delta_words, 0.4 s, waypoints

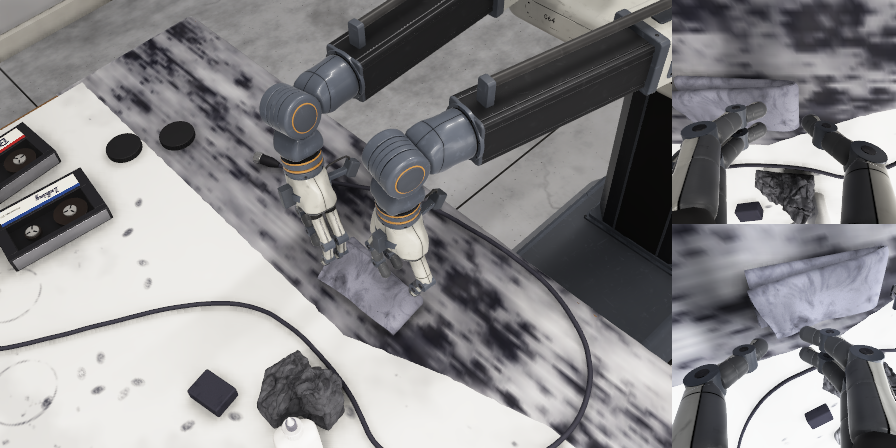R -128 983 744, 7 97 -22, 52 -22 -83, 30, tips 0 -24 146, 12 23 146, -12 23 147. L -10 967 665, -1 100 0, 61 1 -79, 34, tips 0 27 146, 12 -25 146, -12 -25 147. Camera 1056, -9 78 62, 99 11 0

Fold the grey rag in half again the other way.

R right 4 down 27 near 12 tipnear 2 ccw 10 tipleft 1 open 1t500500500i500501500m500500500 L right 0 open 1t500500500i500500500m500499500
